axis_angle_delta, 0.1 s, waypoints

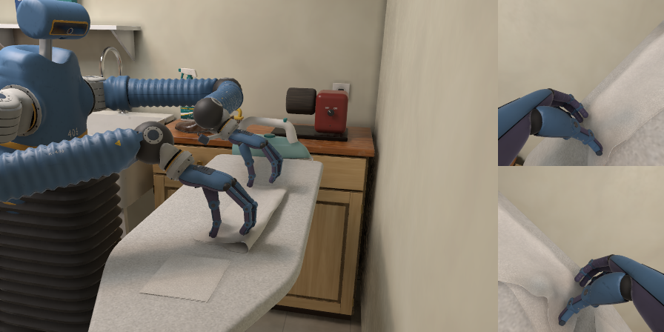R 787 -475 907, 29 0 -96, 96 -2 29, 60, tips 15 4 143, 23 79 142, 6 79 142, -11 79 138. L 788 -142 905, 28 -1 -96, -96 2 -28, 50, tips 16 -9 144, 23 -74 142, 6 -74 142, -11 -74 137. Camera 1007 -1290 1294, -21 94 -29, 98 22 2

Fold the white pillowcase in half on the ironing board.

right position: -1.0 -0.1 -0.1; gripper: 6.1; thumb: 0.0 -0.3 -0.1; middle: 0.0 -0.1 -0.1; ring: 0.0 0.0 0.1
left position: 0.1 0.8 -0.1; rotation: 0.53 -0.68 -0.51 0.2; gripper: 4.8; thumb: -0.2 0.0 0.0; index: 0.0 0.0 0.0; ring: 0.0 0.1 0.0
